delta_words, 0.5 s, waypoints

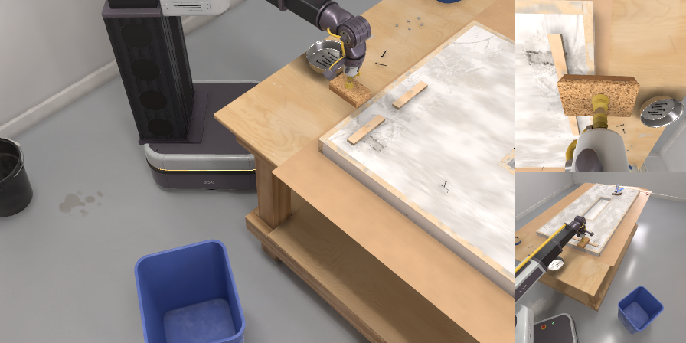R 206 1187 1229, 0 100 1, -84 0 55, 0. Camera 2151, -4 79 62, 100 5 0

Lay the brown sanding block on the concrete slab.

R right 127 down 31 near 97 tipaway 0
